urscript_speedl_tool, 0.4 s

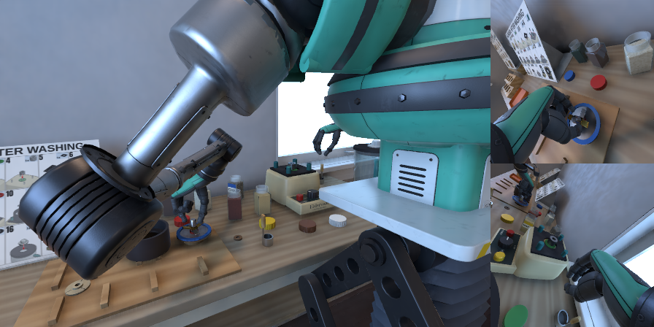R 305 193 942, -26 96 2, -96 -26 6, 10, tips 15 35 124, 21 59 125, 4 60 125, -12 60 122, -27 62 109. L -147 282 573, 0 100 0, 98 0 -21, 16, tips 15 -25 124, 15 -69 126, 6 -43 74, -10 -40 66, -21 -39 59. Base. Camera 343, -1 24 97, 100 3 0

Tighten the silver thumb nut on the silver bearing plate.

speedl(in_tool([0.000, 0.000, 0.000, 0.00, 0.00, 0.00]), a=5) # right
rq_move(229) # right
set_thumb([0.000, 0.000, 0.000]) # right
set_index([0.000, 0.000, 0.000]) # right
set_middle([0.000, 0.000, 0.000]) # right
set_ring([0.000, 0.000, 0.000]) # right
set_little([0.000, 0.000, 0.000]) # right
speedl(in_tool([-0.002, 0.001, 0.003, 0.00, 0.02, -0.28]), a=5) # left
rq_move(213) # left
set_thumb([0.000, 0.000, 0.000]) # left
set_index([0.000, 0.000, 0.000]) # left
set_middle([0.000, 0.000, 0.000]) # left
set_ring([0.000, 0.000, 0.000]) # left
set_little([0.000, 0.000, 0.000]) # left
set_base([0.000, 0.000, 0.000])
